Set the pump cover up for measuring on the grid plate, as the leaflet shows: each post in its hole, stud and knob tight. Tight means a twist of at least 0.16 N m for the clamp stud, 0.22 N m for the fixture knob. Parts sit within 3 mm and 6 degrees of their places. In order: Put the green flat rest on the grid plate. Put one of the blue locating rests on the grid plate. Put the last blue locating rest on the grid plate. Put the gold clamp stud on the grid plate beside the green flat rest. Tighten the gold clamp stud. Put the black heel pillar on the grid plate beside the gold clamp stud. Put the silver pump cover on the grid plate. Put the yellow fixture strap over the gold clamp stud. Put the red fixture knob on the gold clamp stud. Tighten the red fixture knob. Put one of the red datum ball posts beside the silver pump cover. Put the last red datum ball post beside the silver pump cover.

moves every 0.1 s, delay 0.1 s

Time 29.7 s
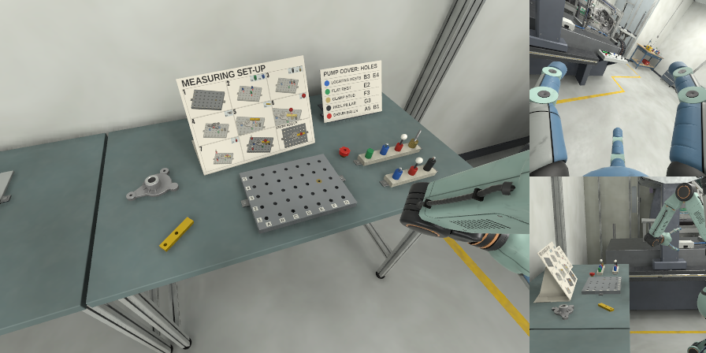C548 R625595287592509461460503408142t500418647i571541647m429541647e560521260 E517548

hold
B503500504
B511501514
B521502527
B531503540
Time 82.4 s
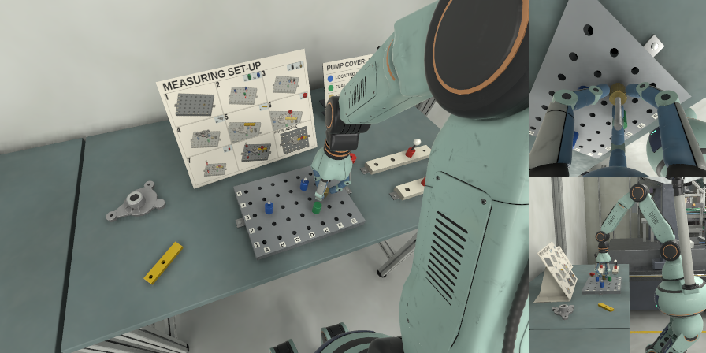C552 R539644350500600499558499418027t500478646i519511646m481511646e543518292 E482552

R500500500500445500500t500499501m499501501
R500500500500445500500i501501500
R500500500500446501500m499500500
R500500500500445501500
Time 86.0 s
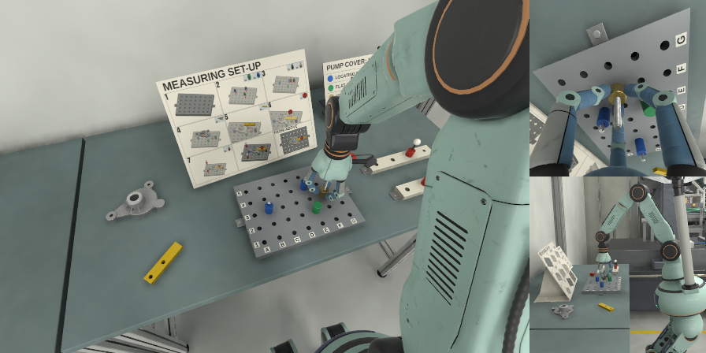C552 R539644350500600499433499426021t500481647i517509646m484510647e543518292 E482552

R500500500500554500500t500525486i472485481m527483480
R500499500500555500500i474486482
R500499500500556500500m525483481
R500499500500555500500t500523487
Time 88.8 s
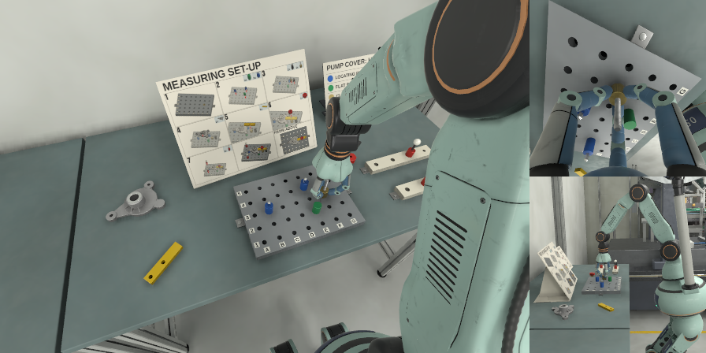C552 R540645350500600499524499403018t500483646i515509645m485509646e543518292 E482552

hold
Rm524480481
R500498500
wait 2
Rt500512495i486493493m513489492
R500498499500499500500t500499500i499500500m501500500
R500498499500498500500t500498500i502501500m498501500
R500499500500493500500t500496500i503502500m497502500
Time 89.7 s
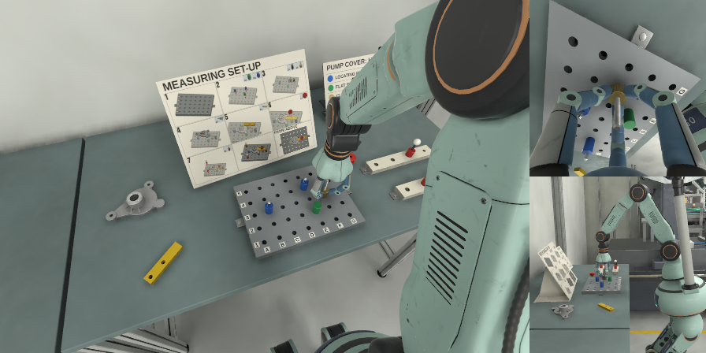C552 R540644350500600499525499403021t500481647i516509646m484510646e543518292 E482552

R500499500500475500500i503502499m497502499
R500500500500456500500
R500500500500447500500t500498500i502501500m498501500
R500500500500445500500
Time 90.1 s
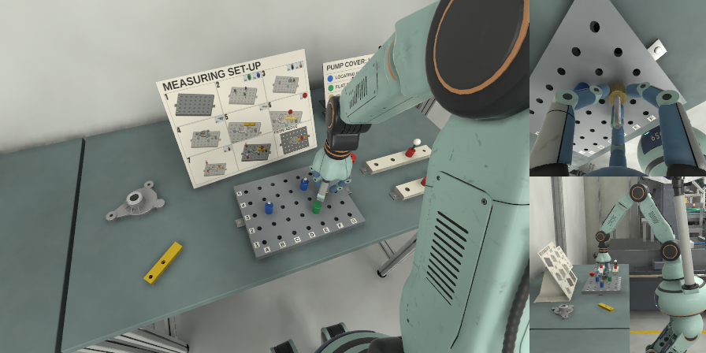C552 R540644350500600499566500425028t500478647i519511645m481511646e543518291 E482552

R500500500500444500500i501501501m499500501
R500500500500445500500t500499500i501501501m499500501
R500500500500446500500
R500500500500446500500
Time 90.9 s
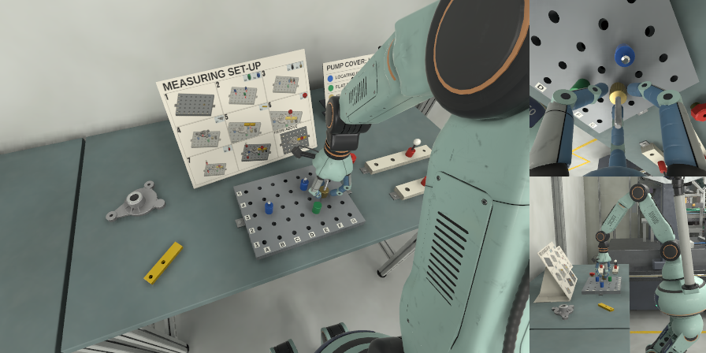C552 R540644350500600499567501574032t500476647i521512646m480512647e543518291 E482552

R500500500500446500500
R500500500500446500500
R500500500500445500500
R500500500500445500500
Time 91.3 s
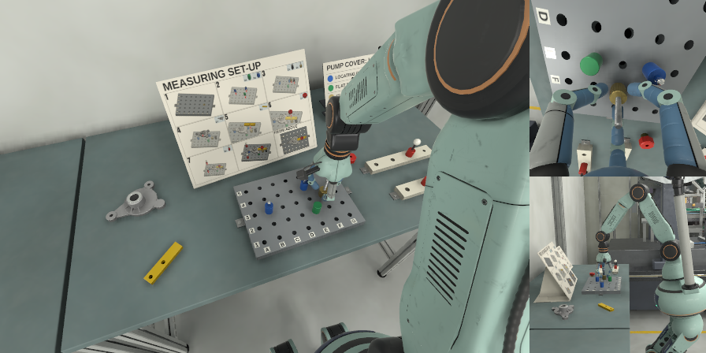C552 R540644350500600499491501600032t500476647i521512646m480512647e543518291 E482552

R500500500500446500500
R500500500500445500500
R500500500500446500500
R500500500500445500500
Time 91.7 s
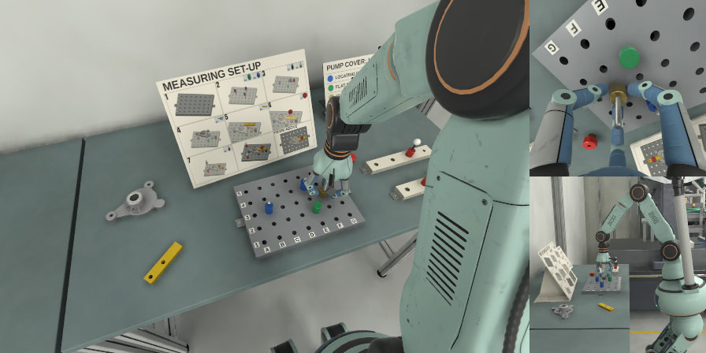C552 R540644350500600499414500552032t500476647i521512646m480512647e543518291 E482552

R500500500500445500500
R500500500500446500500
R500500500500445500500
R500500500500445500500
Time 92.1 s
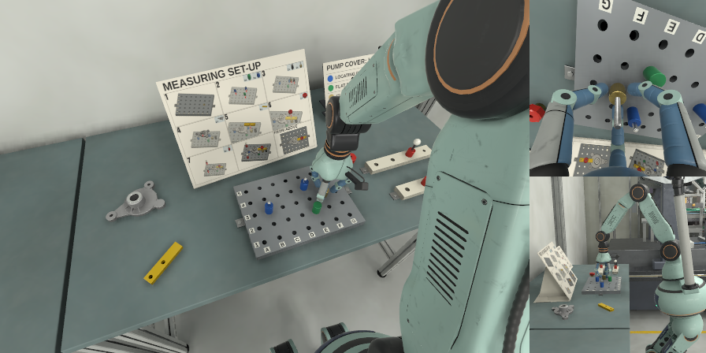C552 R540644350500600499402500481032t500476647i521512646m480512647e543518291 E482552

R500500500500445500500
R500500500500445500500
R500500500500445500500
R500500500500449500500
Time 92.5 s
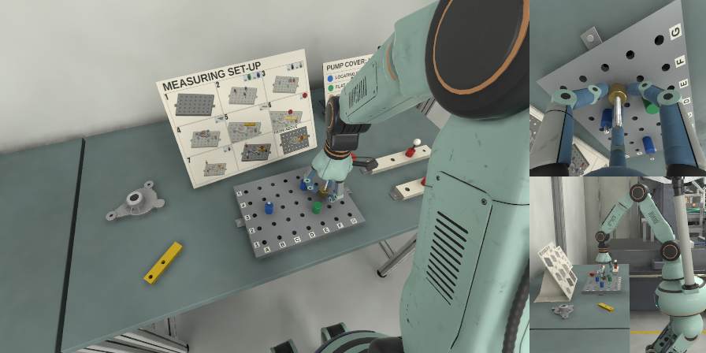C552 R540644350500600499449499414032t500476647i521512646m480512647e543518291 E482552

R500500500500469500500
hold
hold
R500500500500500500500
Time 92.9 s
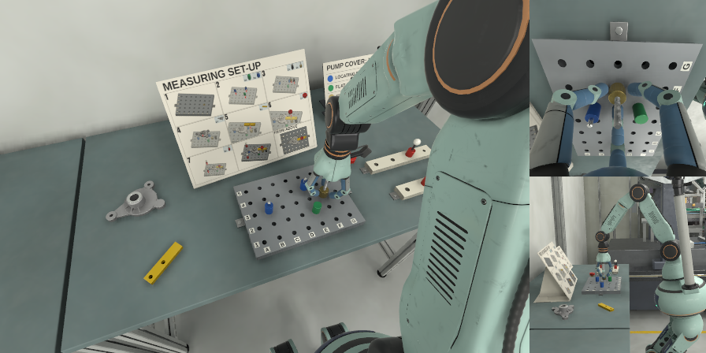C552 R540644350500600499485499401032t500476647i521512646m480512647e543518292 E482552

hold
Rt500505500i496498500m505497500
hold
R500500500500501500500t500505500i496498500m505497500
R500500500500502500500t500505500i496498500m505497500
R500500500500507500500t500500499i496498500m501500499
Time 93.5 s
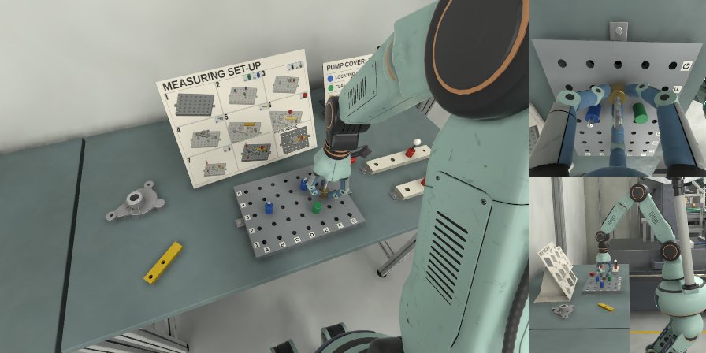C552 R540644350500600499484499401023t500481647i517510646m483510647e543518292 E482552

R500500500500525500500t500500499i496497500
R500500500500544500500t500510496i490494495m512492494
R500500500500554500500t500518492i481490488m521486487
R500500500500555500500t500525487i472486480m529481479
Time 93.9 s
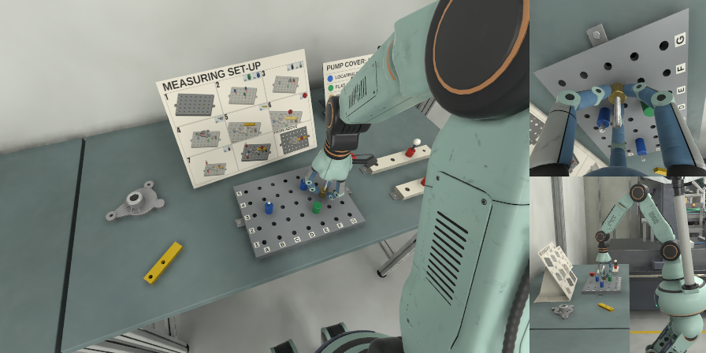C552 R540644350500600499433499426019t500482646i516507646m485510647e543518291 E482552

R500500500500555500500
R500500500500555500500m528480479
R500500500500554500500
R500500500500554500500i472487480
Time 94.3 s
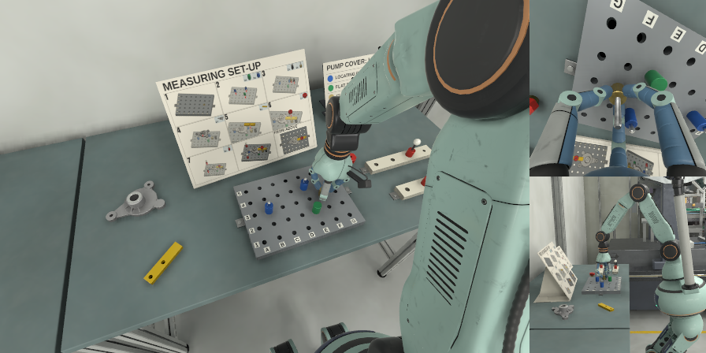C552 R540644350500600499401500490018t500483646i515507646m486510646e543518291 E482552

R500500500500555500500
R500500500500555500500i472488480m527479479
R500500500500555500500
R500500500500555500500
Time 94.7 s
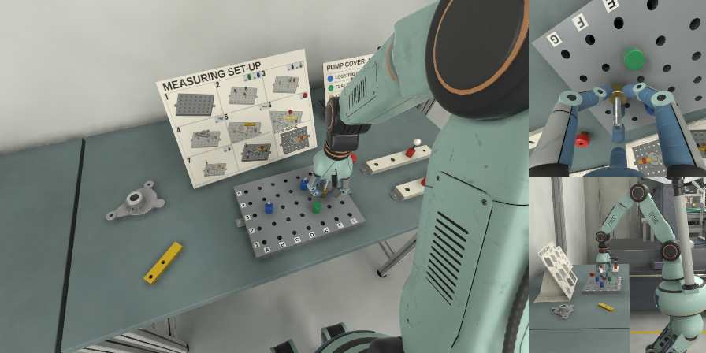C552 R540644350500600500426500567018t500483646i515508646m486510646e543518291 E482552

R500500500500555500500
R500500500500555501500m526479480
R501500500500554501500
R501499500500554500500
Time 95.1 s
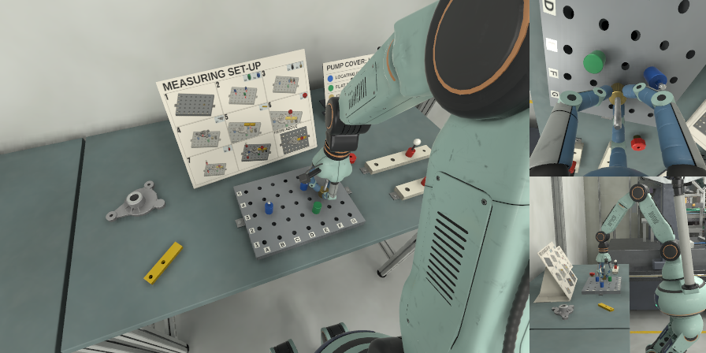C552 R539644350500600500500500600018t500483646i515508646m486510646e543518291 E482552

R500500500500555500500
R501500500500555500500i471489480m526478479
R501499500500555500500
R500500499500555500500
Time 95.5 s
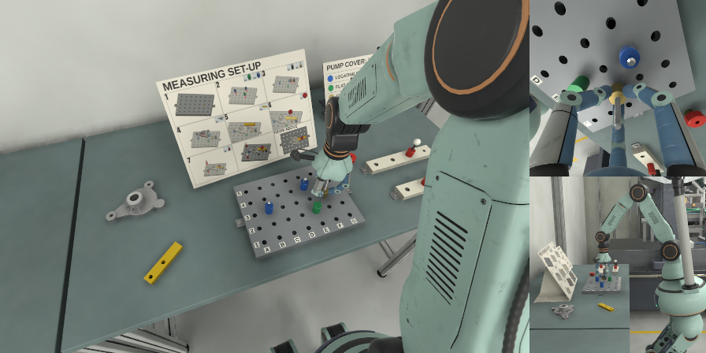C552 R540644350500600499574500567018t500483646i515508646m486510646e543518292 E482552

R501500499500554500500
R501499499500555500500
R500500499500555500500
R500500499500555500500
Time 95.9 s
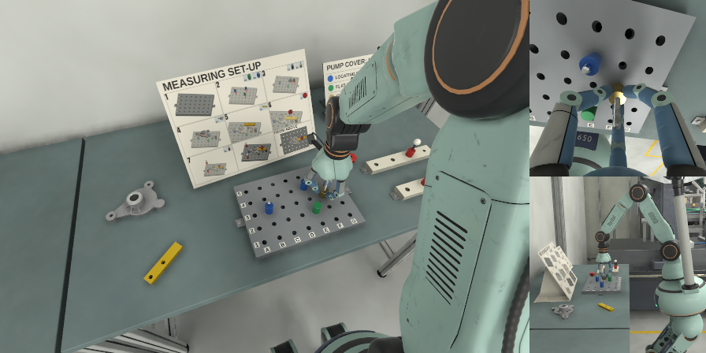C552 R540644350500600499599500490018t500483646i515508646m485510646e543518292 E482552

R500499499500555500500m526478480
R500500499500555500500
R500500499500554500500
R500500499500550500500
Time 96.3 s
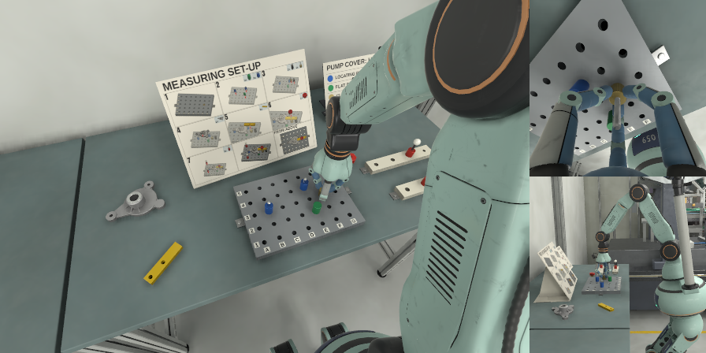C552 R540644350500600499559500419018t500483646i514508646m485509646e543518292 E482552

R499500499500532499500
hold
hold
R500499499500500500500i471489480m525477479
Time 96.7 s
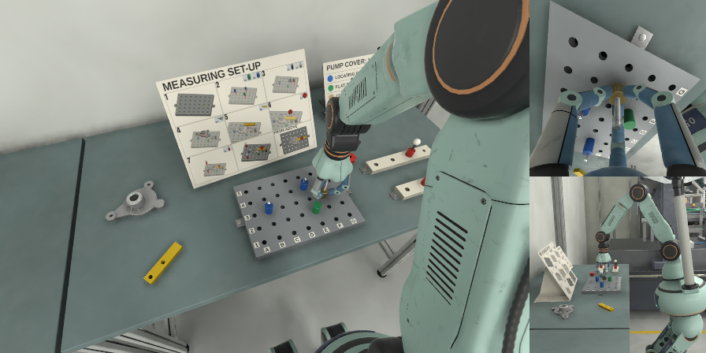C552 R540644350500600500525500403018t500483646i514508646m485509647e543518292 E482552

hold
Rt500518491i478491487m520482486
Rt500506497i492497496m508494496
R499500500500499500500t500499500i501500500m500501500
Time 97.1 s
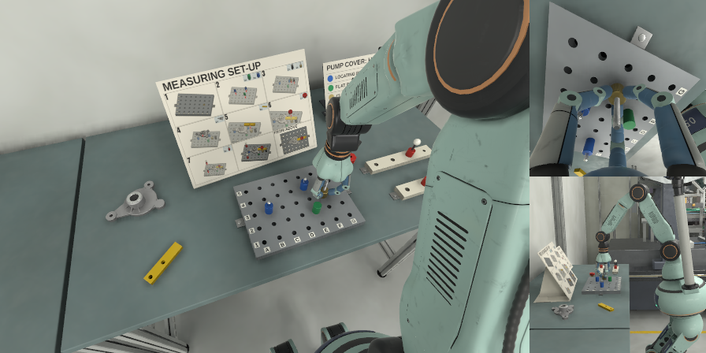C552 R540644350500600500524500403018t500483646i514509646m484509647e543518291 E482552

R499500500500497500500t500497500i503501500m498502500
R499500500500492500500t500496500i504502500m496503500
R499500500500474500500t500495500i505503500m496503500
R500500500500456500500m497502500
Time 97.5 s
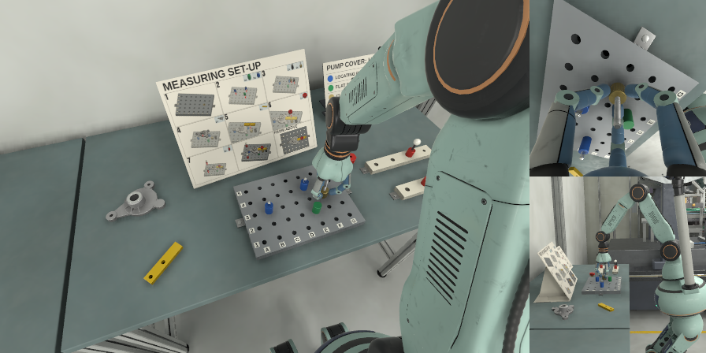C552 R540644350500600500535500406026t500479647i518510646m481511647e543518292 E482552

R500500500500448500500t500498500
R500500500500446500500i501500500
R500500500500445500500
R500500500500446500500
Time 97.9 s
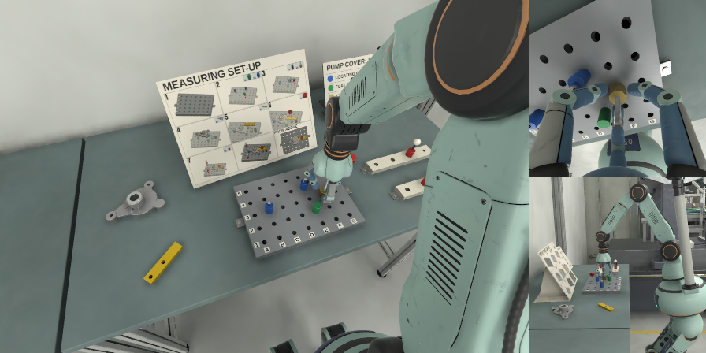C552 R539644350500600499591500458032t500476647i521512646m479512647e543518292 E482552

R500500500500445500500
R500500500500446500500
R500500500500446500500
R500500500500446500500
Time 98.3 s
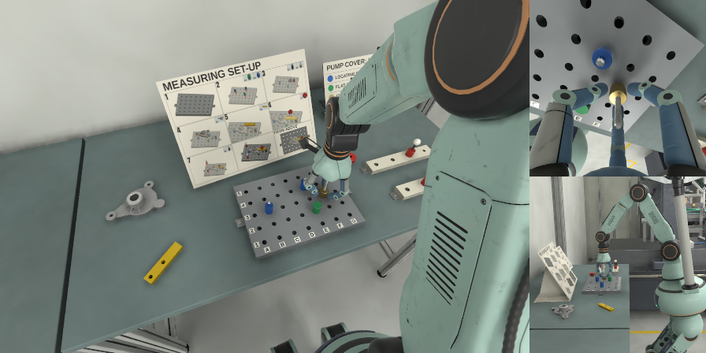C552 R539644350500600499592500539032t500476647i521512646m479512647e543518292 E482552

R500500500500446500500
R500500500500445500500
R500500500500445500500
R500500500500446500500
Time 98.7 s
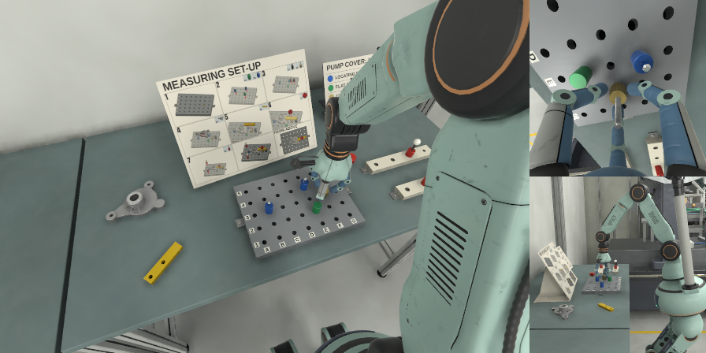C552 R539644350500600500533500594032t500476647i521512646m479512647e543518291 E482552

R500500500500446500500
R500500500500446500500
R500500500500446500500
R500500500500446500500
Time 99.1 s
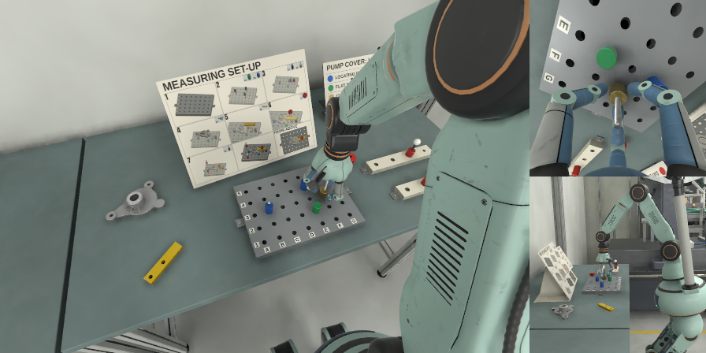C552 R539644350500600500453500588032t500476647i521512646m479512647e543518291 E482552

R500500500500446500500
R500500500500446500500
R500500500500446500500
R500500500500446500500
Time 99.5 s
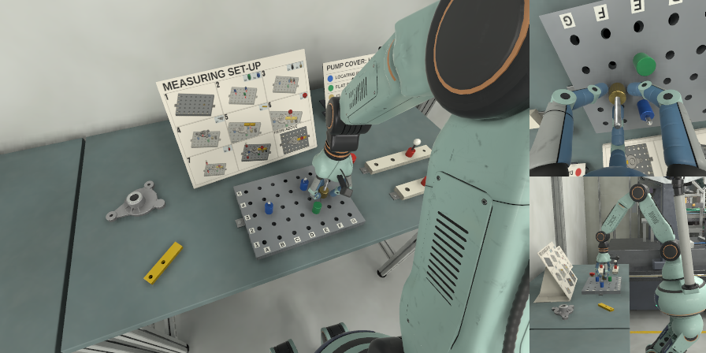C552 R539644350500600500403500525032t500476647i521512646m479512647e543518291 E482552

R500500500500446500500
R500500500500446499500
R500500500500446500500
R500500500500449500500
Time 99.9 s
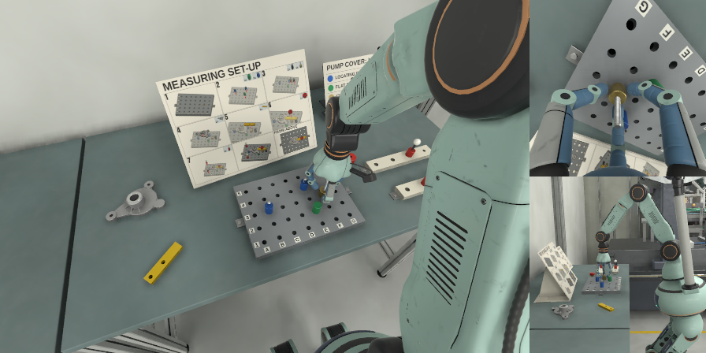C552 R539644350500600499422499437032t500476647i521512646m479512647e543518292 E482552

R501500500500469500500
hold
R500500500500499500500
hold
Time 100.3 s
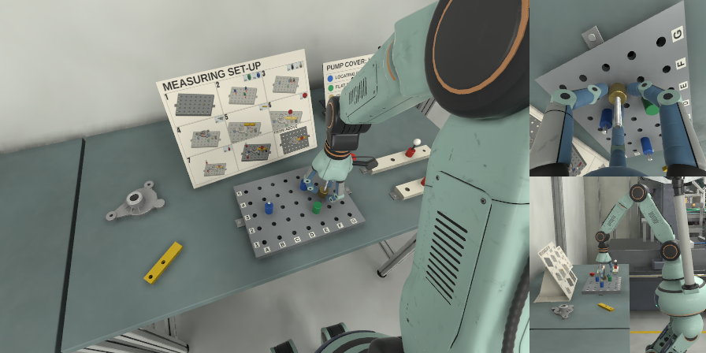C552 R540644350500600499442499418032t500476647i521512646m479512647e543518292 E482552

hold
hold
hold
R500501500
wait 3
Rt500505500i496498500m505497500
hold
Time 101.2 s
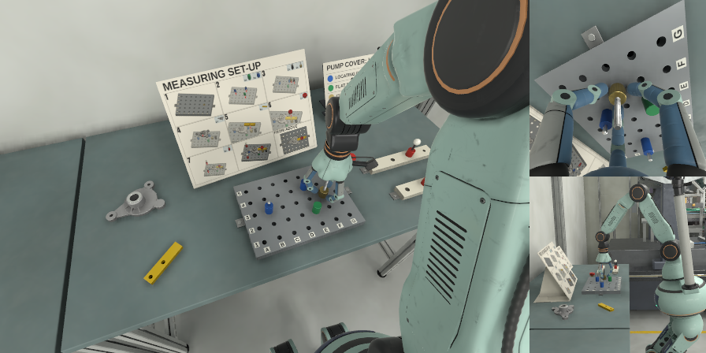C552 R540645350500600499442499418032t500476647i521512646m479512647e543518292 E482552

R500500500500502500500t500505500i496498500m505497500
R500500500500507500500t500505500i496498500m505497499
R500500500500522500500t500501500i496498500m501499499
R500500500500538500500i496498500
